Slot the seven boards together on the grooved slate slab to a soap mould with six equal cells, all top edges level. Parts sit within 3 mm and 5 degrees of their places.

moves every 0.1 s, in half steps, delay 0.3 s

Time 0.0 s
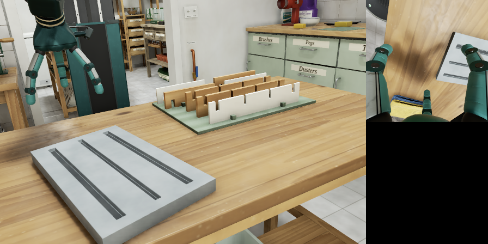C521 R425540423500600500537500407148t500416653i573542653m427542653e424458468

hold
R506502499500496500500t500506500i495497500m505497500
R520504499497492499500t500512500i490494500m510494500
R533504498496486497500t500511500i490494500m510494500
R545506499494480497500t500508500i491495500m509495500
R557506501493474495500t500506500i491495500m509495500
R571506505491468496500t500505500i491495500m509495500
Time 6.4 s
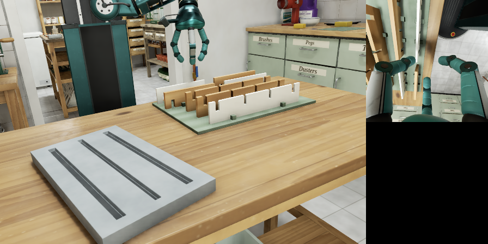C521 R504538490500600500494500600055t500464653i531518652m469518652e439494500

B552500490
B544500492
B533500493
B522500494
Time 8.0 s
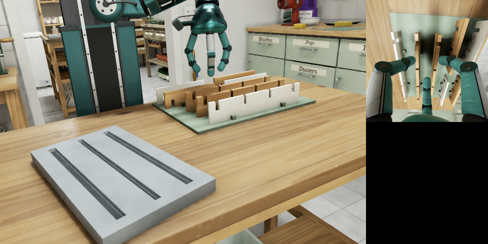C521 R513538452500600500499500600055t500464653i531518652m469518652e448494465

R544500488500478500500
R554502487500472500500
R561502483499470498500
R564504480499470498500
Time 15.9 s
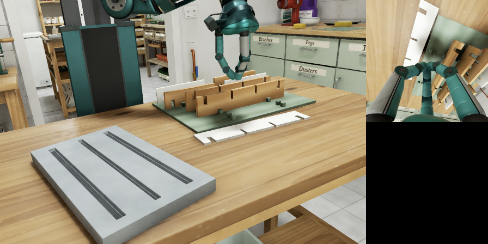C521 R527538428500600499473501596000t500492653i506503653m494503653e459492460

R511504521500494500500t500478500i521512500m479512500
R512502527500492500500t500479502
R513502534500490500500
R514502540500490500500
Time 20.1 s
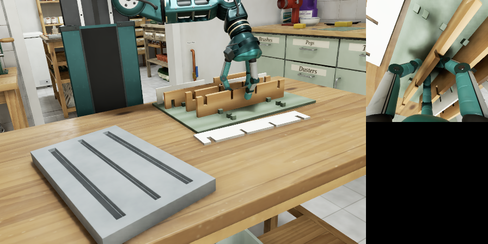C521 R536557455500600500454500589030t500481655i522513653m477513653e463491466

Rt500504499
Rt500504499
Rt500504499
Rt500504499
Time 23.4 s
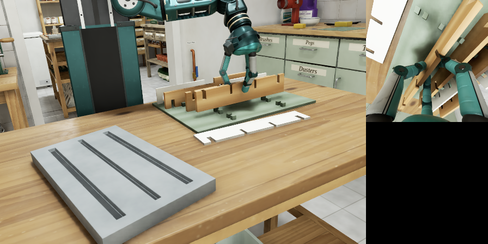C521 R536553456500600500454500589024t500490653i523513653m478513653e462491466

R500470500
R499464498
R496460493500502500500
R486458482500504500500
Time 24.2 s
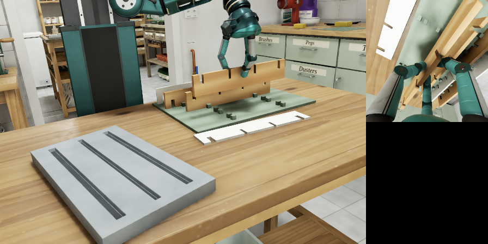C521 R533541452500600500457500590024t500490653i523513653m478513653e460492466

R457492457501520502500
R460496458501522502500
R461500457500524500500
R463502456498524501500
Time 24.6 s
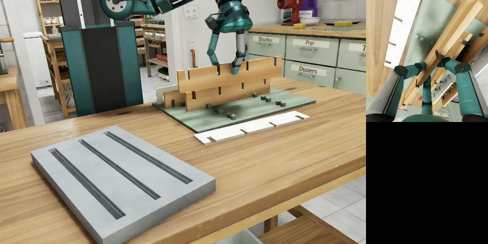C521 R525538443500600501469499595024t500490653i523513653m478513653e455493464

R463502456498524501500
R464500458500526500500
R464498458501528502500
R462498459501528502500
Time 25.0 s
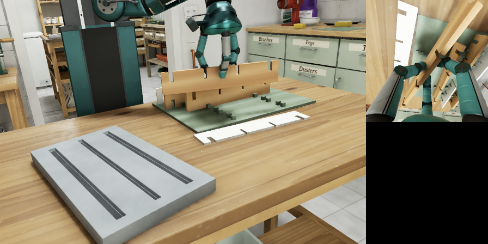C521 R517538434500600501486499599024t500490653i523513653m478513653e451494463

R462500459500528500500
R461502460500528500500
R460500458498528501500
R460500455498528501500
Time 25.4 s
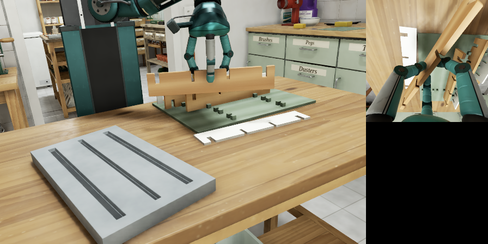C521 R509538425500600502506498600024t500490653i523513653m478513653e449494462

R460500455500528500500
R460500458501526502500
R461500460501526502500
R462500459500526500500
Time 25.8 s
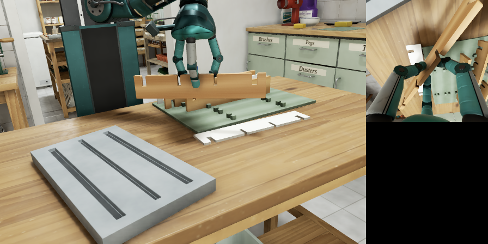C521 R501538416501600502527498596024t500490653i523513653m478513653e447494461

R462500459500526500500
R461500457498526501500
R460500455498526501500
R460500455500524500500
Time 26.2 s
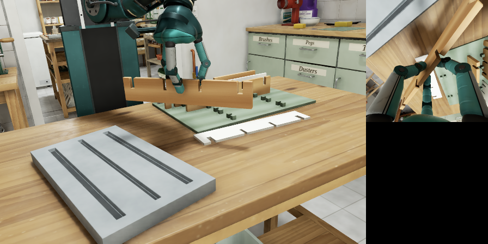C521 R492538407501600503545497589024t500490653i523513653m478513653e447494459

R460502455501522502500
R460506455501522502500
R460508455500522500500
R460510458498520501500
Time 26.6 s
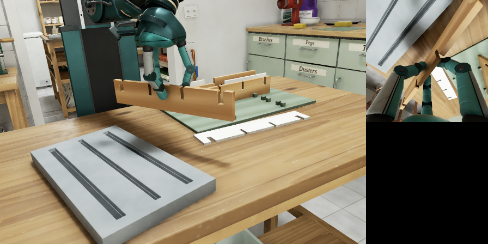C521 R484539397501600503560497580024t500490653i523513653m478513653e448494456

R462512463498518501500
R469518467500516500500
R474522473500514500500
R482524480500510500500
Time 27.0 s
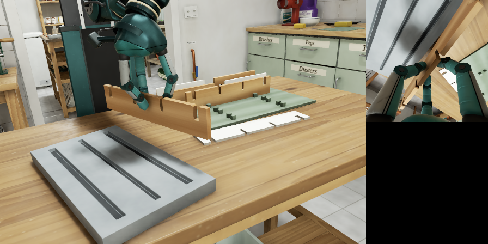C521 R476541388502600503571497570024t500490653i523513653m478513653e449493452

R489526488498506501500
R494526492498504501500
R496524497
R499518498
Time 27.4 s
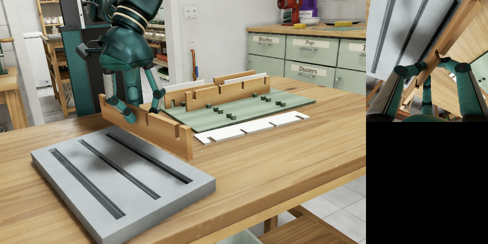C521 R472546384502600503577497564024t500490653i523513653m478513653e449493449

R499512498
hold
hold
R500500500
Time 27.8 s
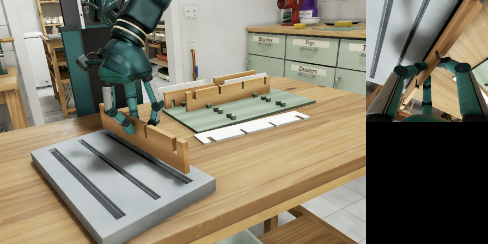C521 R471551383502600502577497563024t500490653i523513653m478513653e449492449

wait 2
R503502501
R503506501498500501500
R503510501
R500510500
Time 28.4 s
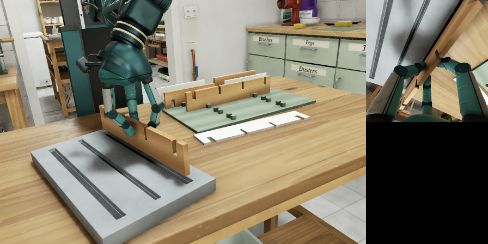C521 R471551383502600502577497563024t500490653i523513653m478513653e449492449

R500508500
R499506498
R500506500
R500504500
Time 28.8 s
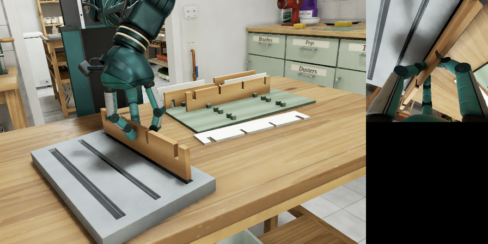C521 R471553383501600502577498563024t500490653i523513653m478513653e449492449

R500504500
R500504500
R500504500
R501504502
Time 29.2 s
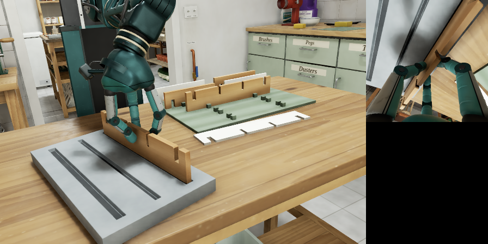C521 R471555383501600502577498563024t500490653i523513653m478513653e449492449

R501504502
hold
R500500500
hold
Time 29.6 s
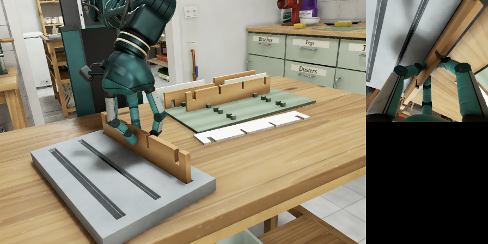C521 R472555383501600501577498563024t500490653i523513653m478513653e449492449

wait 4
R500500500t500498500i502501500m498501500
hold
Rt500498500
Rt500498500i502501500m498501500
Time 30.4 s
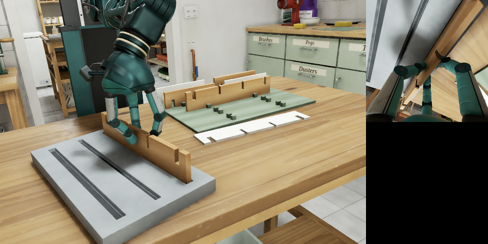C521 R471555383501600502577498563024t500490653i523513653m478513653e449492449

Rt500498500i502501500m498501500
Rt500498500i502501500m498501500
Rt500498500i502501500m498501500
Rt500498500i502501500m498501500
Ri502501500m498501500
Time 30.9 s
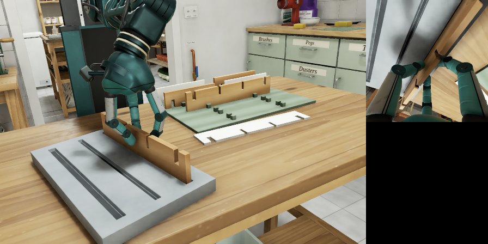C521 R471555383501600502577498563033t500485653i526515653m474515653e449492449

Rt500498500i502501500m498501500
Ri502501500m498501500
Rt500498500i502501500m498501500
Rm498501500
R500492500t500498500
R500484500
R500474500t500498499
R499468498t500498499
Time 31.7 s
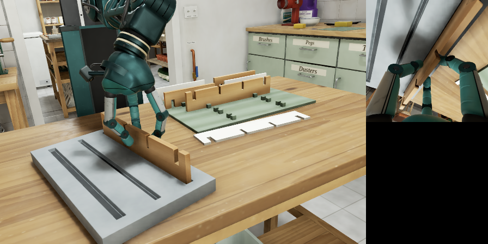C521 R472555383501600501577498563041t500482653i530517653m470517653e449492449

R498464496
R496466497t500498499
R497478499t500498499
Rt500498499
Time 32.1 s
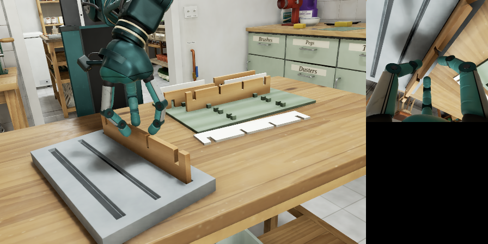C521 R471548383502600501577498563043t500479653i530517653m470517653e449492449

Rt500497500
Rt500497500
R503500501t500491501i498499500m502499500
R512494505501494502500t500487501i503502500m497502500
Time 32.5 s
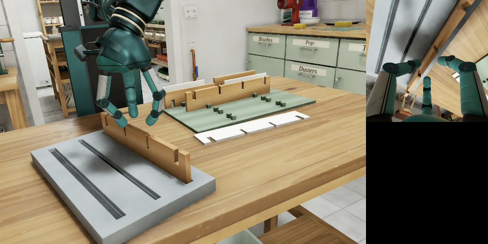C521 R471546383501600501577498563045t500477652i530517653m470517653e449492449

R523488508499490503500t500484501i508505500m492505500
R535484515498484501500t500483500i513507500m487507500
R547486520498476501500t500485500i513507500m487507500
R560492527498470501500
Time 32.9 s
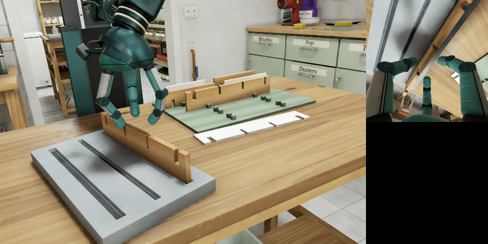C521 R473544383500600501575499566058t500463653i532519653m468519653e450492449

R568496530500464500500
R571498530500462500500
R571500530500462500500
R569504531501462497500
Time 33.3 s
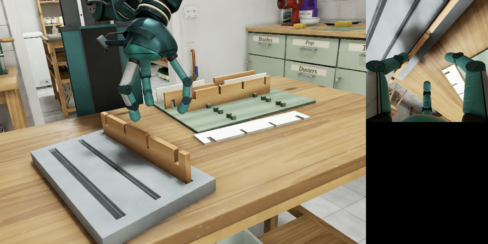C521 R485542389499600500559500580086t500448653i544526653m456526653e452492451

R567506532501464497500
R565506533502462499500
R565508533502462499500
R564510531499462498500
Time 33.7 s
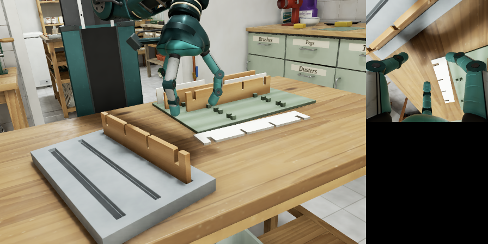C521 R500543395499600500535500594087t500448653i545526653m455526653e455492453

R564510531499462498500
R565514533502462499500
R565520533502464499500
R566524535499464498500
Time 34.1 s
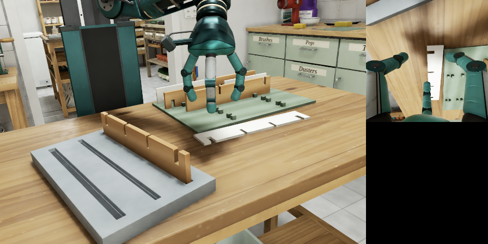C521 R514545402499600500507500600087t500448653i545526653m455526653e459491453

R567528537501462497500
R563530537502466499500
R555534534500470500500
R543536529499478498500
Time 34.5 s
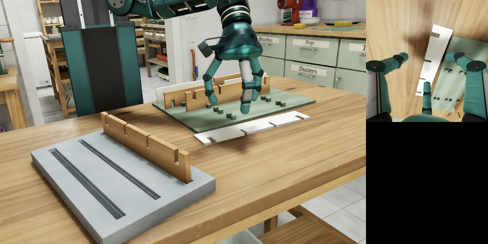C521 R528550410499600500480500598087t500448653i545526653m455526653e464490454

R528538523501484497500
R519536515501490497500
R511534508502494499500
R505526504500496500500
